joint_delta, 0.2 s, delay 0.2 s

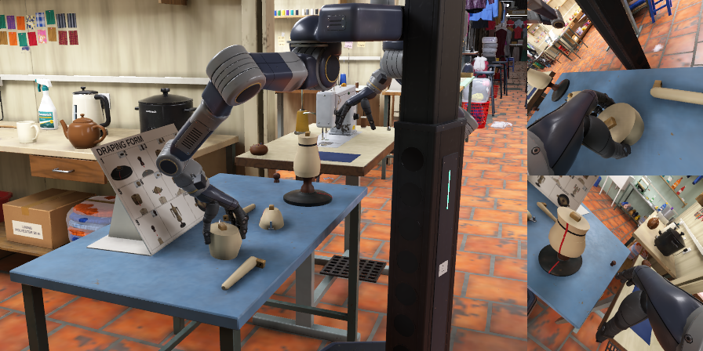R joints 106 48 -70 123 78 -93 -25, 330 -330 221, 0 0 -100, 86 50 0, 96, tips 15 -12 123, 21 106 124, 4 106 125, -13 106 122, -28 105 102. L joints 96 87 -131 91 -58 70 47, 206 398 47, 0 0 -100, 36 93 0, 75, tips 15 -3 125, 21 -93 126, 4 -94 126, -13 -89 122, -28 -91 109. Torso joints 550. Base. Camera -770 1260 520, 68 -70 -24, -72 -70 -1

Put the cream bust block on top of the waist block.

R500500500500500500499500t500500501i500500501m500500500r500500500l500500500 L500538520542515514516484t501479499i500512500m500507499r500501500l500500501 B500500500
